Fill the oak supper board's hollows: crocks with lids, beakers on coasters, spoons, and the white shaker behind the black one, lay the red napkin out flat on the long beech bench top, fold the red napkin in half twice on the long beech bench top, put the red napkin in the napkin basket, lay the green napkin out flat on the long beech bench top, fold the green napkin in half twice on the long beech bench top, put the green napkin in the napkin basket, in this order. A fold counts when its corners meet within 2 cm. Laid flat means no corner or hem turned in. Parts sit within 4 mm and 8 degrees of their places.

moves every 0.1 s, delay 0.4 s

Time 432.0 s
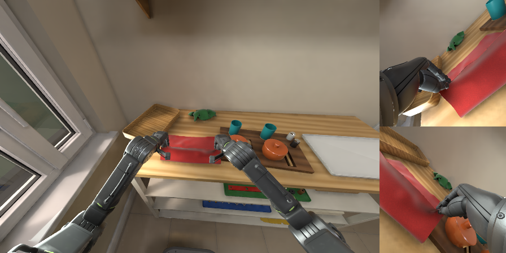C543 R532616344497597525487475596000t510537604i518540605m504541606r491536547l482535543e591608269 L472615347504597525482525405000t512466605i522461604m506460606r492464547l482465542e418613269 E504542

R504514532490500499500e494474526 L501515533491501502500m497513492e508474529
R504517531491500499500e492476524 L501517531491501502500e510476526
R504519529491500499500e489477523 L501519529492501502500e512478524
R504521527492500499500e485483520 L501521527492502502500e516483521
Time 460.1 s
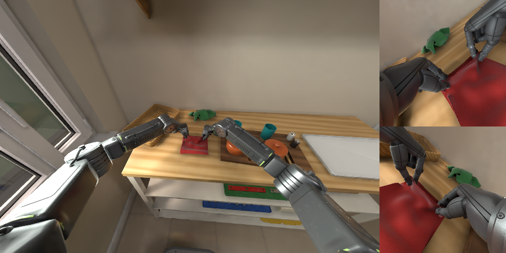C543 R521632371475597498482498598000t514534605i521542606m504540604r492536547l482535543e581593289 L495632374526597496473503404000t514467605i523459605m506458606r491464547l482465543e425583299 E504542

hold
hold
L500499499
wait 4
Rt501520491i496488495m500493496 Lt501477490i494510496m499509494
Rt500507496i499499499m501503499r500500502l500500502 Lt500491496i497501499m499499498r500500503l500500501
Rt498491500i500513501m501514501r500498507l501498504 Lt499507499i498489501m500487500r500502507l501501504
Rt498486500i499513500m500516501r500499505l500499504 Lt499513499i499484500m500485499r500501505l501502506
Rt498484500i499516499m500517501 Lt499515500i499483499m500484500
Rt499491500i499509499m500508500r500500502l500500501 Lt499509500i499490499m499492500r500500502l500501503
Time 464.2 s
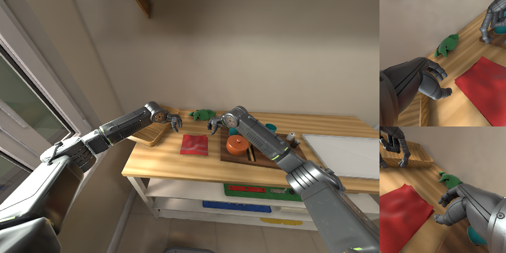C543 R528617370475597497482498598027t513519604i520558605m505559605r492534555l482533550e588588288 L484617374525597495473502404027t513481604i520442605m505441605r492466555l482467550e416577297 E504542

L511506463500499505500t500501500i500501500m500501500r500500501l500500501e493502495
L513507460500499505500t500498500i500504500m500504500e494503496
L514509458500499505500i500503501m500503501e496504496
L513512459500499505500i500504500m500504500
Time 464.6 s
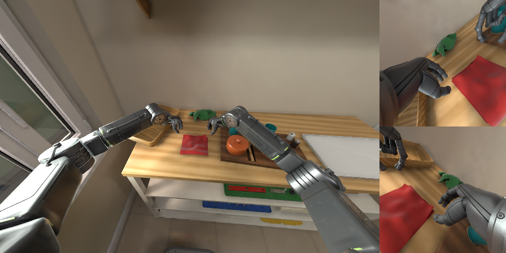C543 R528617370475597497482498598027t513519604i520558605m505559605r492534555l482533550e588588288 L486618369522597495473502404018t513476604i520445605m505445605r492466555l482467550e414577296 E504542

L511517463t500497500i500505500m500504500
L508521468i500505500m500505500
L505522477t499497500i500505500m500504500
L503520485t499497501i500505500m500505500
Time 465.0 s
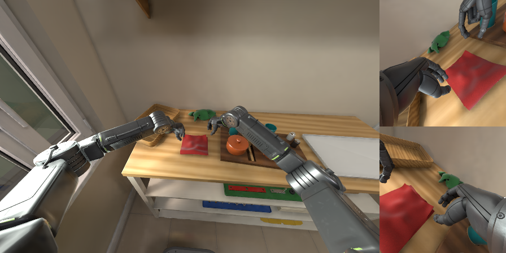C543 R528617370475597497482498598027t513519604i520558605m505559605r492534555l482533550e588588288 L490621357517598496474501403013t513474604i520448605m505448605r492466556l482467551e412579294 E504542

L502514493i500505500m500505500
Lt500496500m500505500
Lt500494500
Lt500494500
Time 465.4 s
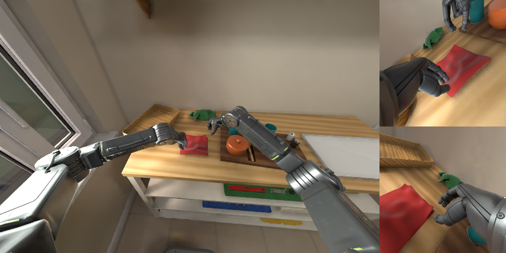C543 R528617370475597497482498598027t513519604i520558605m505559605r492534555l482533550e588588288 L492627349515599496474500403005t512471604i520454606m505453605r492466556l482467551e412583292 E504542

Lt500497499i499502499m500502499l500500499
Lt501492497i499505498m500504498r500500499l500500498
Lt502486494i498507497m499507496r500500497
Lt503478489i497511495m499510494l501500498
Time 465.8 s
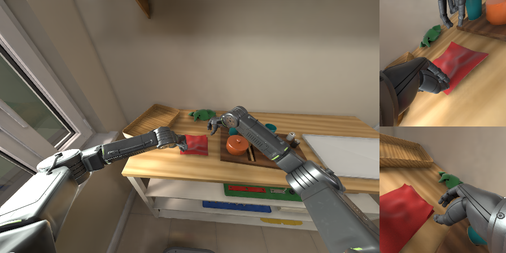C543 R528617370475597497482498598027t513519604i520558605m505559605r492534555l482533550e588588288 L492629348516599496474500403000t512466605i520457606m505458605r492466556l482467551e412584292 E504542

L500501499t503479490m499510494r500500498l501499498
L499503500i496509496m500509495r500500498l501499498
L499505501t502486493i496506497r500500498l500500498
L500506502t502486493i496508496r500500498l500500498
L500506503r500500498l500500498
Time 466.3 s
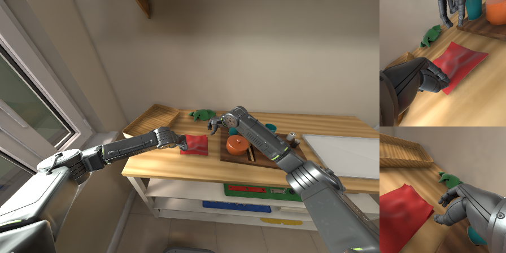C543 R528617370475597497482498598027t513519604i520558605m505559605r492534555l482533550e588588288 L492629348516599496474500403000t513460603i521461604m504461604r492466553l482467548e412584292 E504542

L500506503i496510495m500508496r500500498
L500505503r500500498l500499498
L500505503r500499498
L500505502
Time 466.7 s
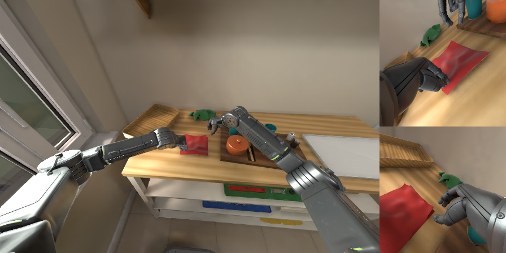C543 R528617370475597497482498598027t513519604i520558605m505559605r492534555l482533550e588588288 L492631349515599496474500403000t513458602i520461604m504462603r492466551l482467546e412584292 E504542

L500504501l500499499
L501503500r500499499
L501502500
L500502500
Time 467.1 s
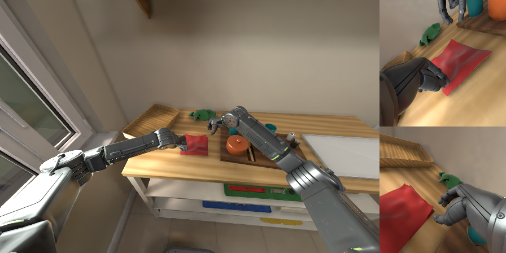C543 R528617370475597497482498598027t513519604i520558605m505559605r492534555l482533550e588588288 L492633350516599496474500403000t512458602i519461604m504462603r492466548l482466543e413585292 E504542

Lr499499499
hold
L500500499
hold
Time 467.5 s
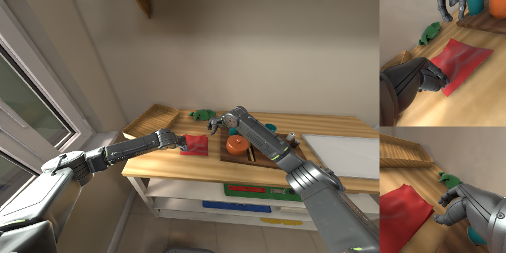C543 R528617370475597497482498598027t513519604i520558605m505559605r492534555l482533550e588588288 L492634351516599496474500403000t512458602i519461604m504462603r492465547l482465543e414586292 E504542

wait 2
R498501499500500499500t500502500i500499500 L500494499t502488494i497509496m500506496r500500501l500500501
R496505500500500498500t500508498i500496499m500497499r500500499l500500499 L500489501500501499500t501496498i499503498m501502498r500500503l500500502
R493510501500500496500t500505500i500495500m500496500r500500501l500501500 L500483510499501498500t500508502i502494500m501492501r500501505l500501504
R490514501499500495500t500503500i500496500m500496500l500500501 L500482519t499509503i501495501m501492502
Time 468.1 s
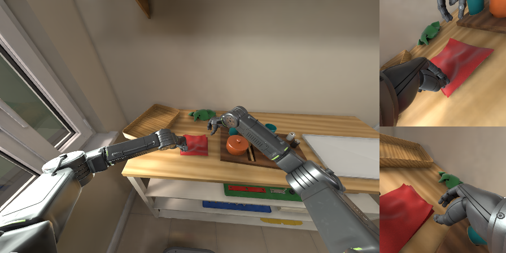C543 R528617370475597497482498598027t513519604i520558605m505559605r492534555l482533550e588588288 L492634351515599496474500403000t512458602i519461604m504462603r491464547l482465543e414586292 E504542

R488517502499501495500t500501501i500496501m500496501l500500501 L500484530499501498500t499511503i500495500m500491502r500501503l500501503
R487518503t500503500i500495500m500496500 L501489538i500497500l500500502e517489515
R488519503t500503500i500495500m500495500 L501495541r500500502e521491515
R488518503t500504500m500495500 L501500539l500500501e523493514
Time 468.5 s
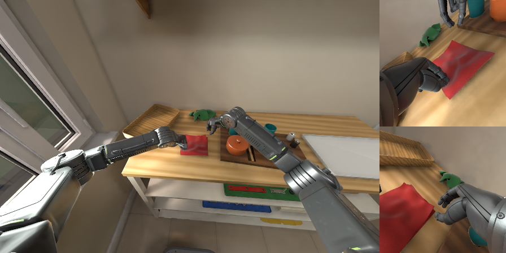C543 R527620371478598497482499598017t513525604i520554605m505555605r492534556l482533550e586588289 L492631353517598495473500404000t514459602i520455605m505459603r491465551l481466546e414584293 E504542

R491516503t500504500 L500505531r500500502
R494512502t500504499i500497499m500498499r500500499l500500499 L500507522r500501502l501501502
R497507501t500501500i500499500m500499500 L500507512
Rt500504499i500498499m500498499 L500504505l501501501
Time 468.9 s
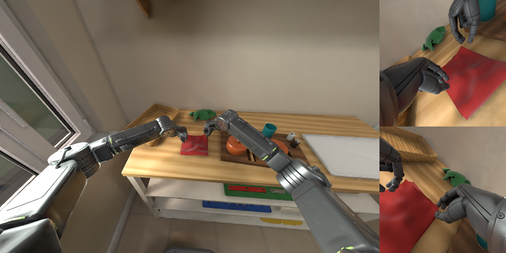C543 R523626372481598496483500598009t513528604i520549606m505550605r492534556l482533550e582590290 L492628365518598494472499404004t513469605i520452605m505452605r491465553l481466548e419581297 E504542

Rt501509497i499496498m500495498r500500498l500500498
Rt500499500i500501500m500501500r500500501l500500501
Rl500500501
Rr500500501
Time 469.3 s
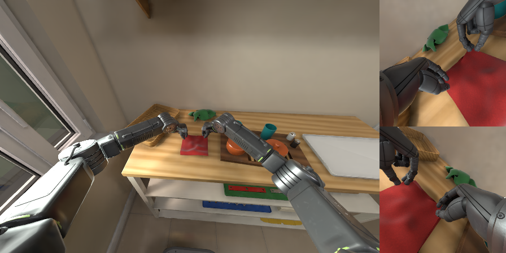C543 R521629373481598497483500598003t513531604i520547605m505547605r492534555l482533550e580591290 L492630371518598494472499404004t513469605i520452605m505452605r491466555l482467550e423581299 E504542

R500500499t499498501m500501501 L500500500
R501503499 L501502502
R501506500 L501505505
R502508501 L501506507
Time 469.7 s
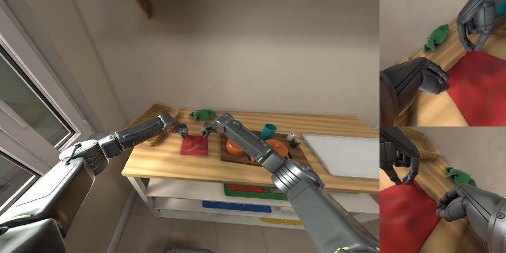C543 R521629373481598497483500598004t513531604i520547605m505548605r492534556l482533550e579591291 L492631371518598494473499404004t513469605i520452605m505452605r491466555l482467550e423581299 E504542

R502508503 L500507508
R502508504 L500505508
R502506504 L501504508
R502505503 L501502508
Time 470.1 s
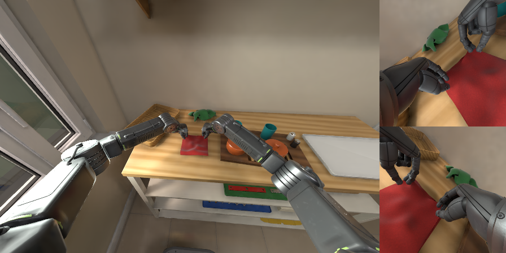C543 R521631373481598497483500598005t512531604i520547605m505548605r492534555l482533550e579591290 L493632373518598494472499404004t513469605i520452605m505452605r491466555l482467550e425581299 E504542

R502504503 L502501508
R502504502 L502501507
R502504502 L502501507
R502503501 L501501505
